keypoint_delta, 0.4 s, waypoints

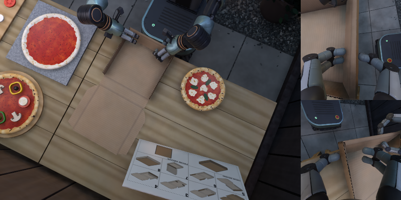R -91 1058 449, 55 84 0, 70 -47 -54, 49, tips 0 -34 131, 12 33 132, -12 33 132. L 35 1076 397, -58 81 10, 49 25 84, 28, tips 0 25 129, 12 -18 130, -12 -22 130. Base. Camera 1086, 0 99 16, 100 0 0

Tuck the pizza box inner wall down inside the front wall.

R500501499t500500500i500500500m500500500 L500502501490495479513507519t500483493i500514494m500514495 B500500500
